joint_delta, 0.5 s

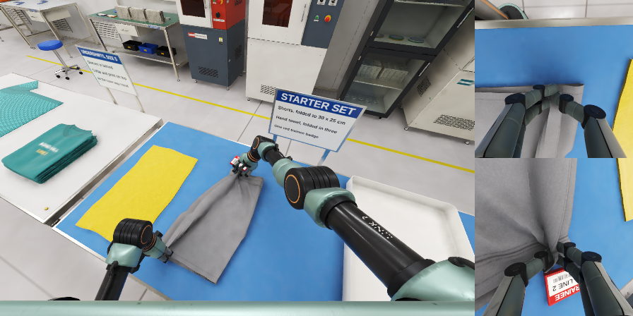R joints 55 -12 13 19 -60 -54, 637 -3 34, 8 42 -90, 56 73 39, 0, tips 0 -6 146, 12 5 147, -12 5 148. L joints -25 13 123 12 -97 -110, 280 274 29, -1 -1 -100, 46 89 -1, 0, tips 0 3 142, 12 -2 143, -12 -7 145. Torso joints 799. Base. Head 0 50. Camera 131 1 756, 64 0 -77, 0 -100 0

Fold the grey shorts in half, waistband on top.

R509499482498510501500t500524486i500482491m500480490 L496497497493509496500t500487493i500509496m500515493 B500500500
